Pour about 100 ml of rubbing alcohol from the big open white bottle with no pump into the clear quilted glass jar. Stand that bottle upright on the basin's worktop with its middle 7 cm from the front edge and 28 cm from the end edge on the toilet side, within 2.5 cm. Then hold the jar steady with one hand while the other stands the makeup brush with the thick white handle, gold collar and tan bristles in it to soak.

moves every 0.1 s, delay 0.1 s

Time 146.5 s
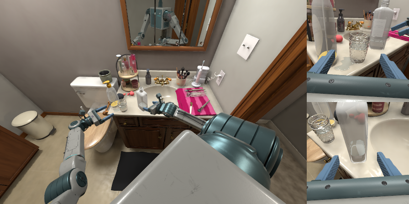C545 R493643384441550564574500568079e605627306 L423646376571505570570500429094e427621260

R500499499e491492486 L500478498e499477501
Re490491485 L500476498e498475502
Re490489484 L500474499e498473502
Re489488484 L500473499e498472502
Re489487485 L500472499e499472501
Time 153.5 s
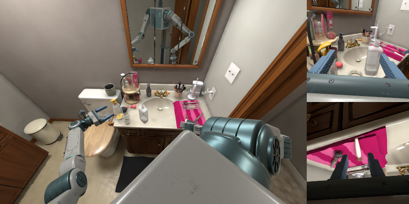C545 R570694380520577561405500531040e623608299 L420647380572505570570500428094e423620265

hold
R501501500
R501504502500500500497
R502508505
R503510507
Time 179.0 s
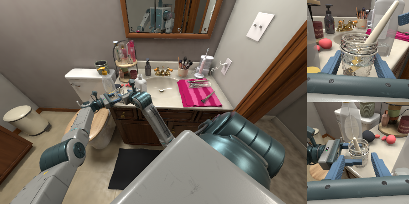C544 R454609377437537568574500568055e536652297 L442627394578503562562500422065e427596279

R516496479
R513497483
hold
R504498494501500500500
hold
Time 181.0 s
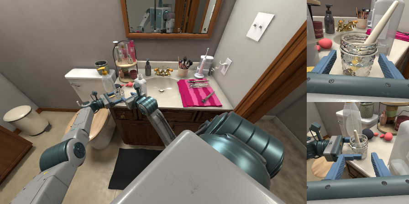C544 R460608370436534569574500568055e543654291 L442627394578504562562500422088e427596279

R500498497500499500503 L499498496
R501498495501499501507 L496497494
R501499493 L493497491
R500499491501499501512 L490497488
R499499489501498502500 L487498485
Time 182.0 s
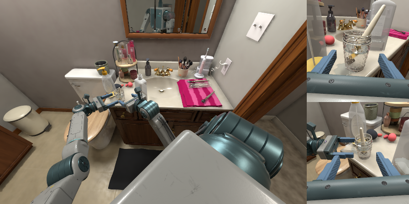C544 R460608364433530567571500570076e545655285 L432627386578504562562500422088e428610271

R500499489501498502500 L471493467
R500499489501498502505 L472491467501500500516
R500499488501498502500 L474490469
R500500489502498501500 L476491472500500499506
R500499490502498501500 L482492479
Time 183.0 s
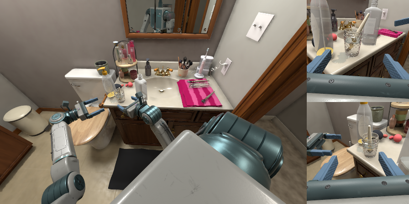C544 R460608358429526565567500574086e547655277 L416623368578503563563500422110e424623258

hold
hold
hold
hold
hold
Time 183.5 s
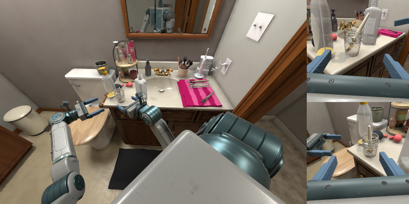C544 R460608358429526565567501574089e547655276 L416623368578503563563500422110e424623258

L501498500
hold
hold
hold
hold
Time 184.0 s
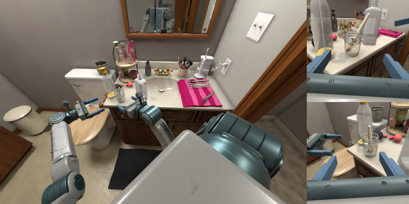C544 R460608358429526565568501574089e547655276 L416623368578503563563500422110e424623259

hold
hold
hold
hold
hold
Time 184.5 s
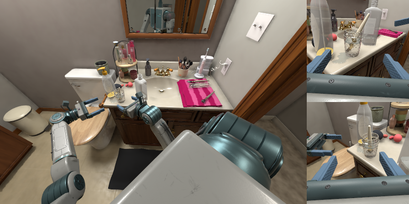C544 R460608358429526565567501574089e547655276 L416623368578503563563500422110e424623259

hold
hold
hold
hold
hold
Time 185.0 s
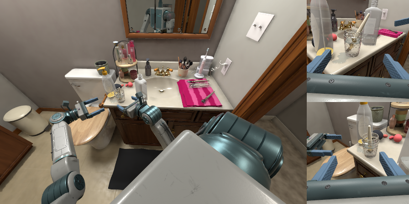C544 R460608358429526565567501574089e547655276 L416623368578503563563500422110e424623259

hold
hold
hold
hold
hold
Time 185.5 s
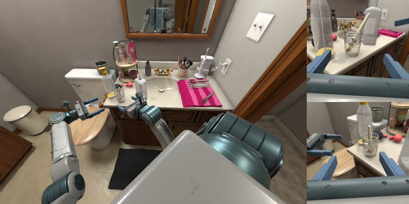C544 R460608358429526565567501574089e547655276 L416623368578503563563500422110e424623259

done
